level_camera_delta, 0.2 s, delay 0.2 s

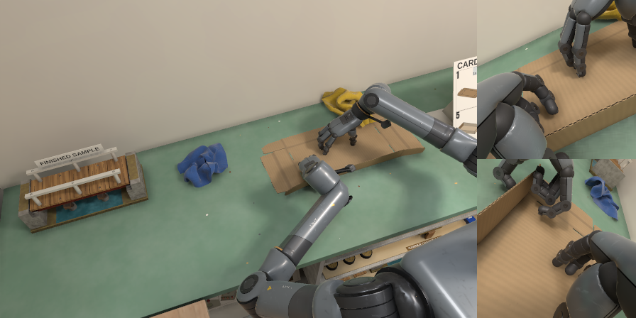R 276 1011 866, -2 100 1, -97 -2 -23, 89, tips 15 -8 123, 28 98 125, 6 98 123, -17 99 121. L 190 1015 737, 24 96 12, 34 3 -94, 29, tips 17 -15 108, 27 -78 109, 6 -44 75, -13 -40 67. Camera 1027, -5 77 63, 100 7 0

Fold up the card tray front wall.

R503506500499501498497t502503501i500500500m500500501r500500500 L500497497494501512501t500500500i500500500m500500500r500500500
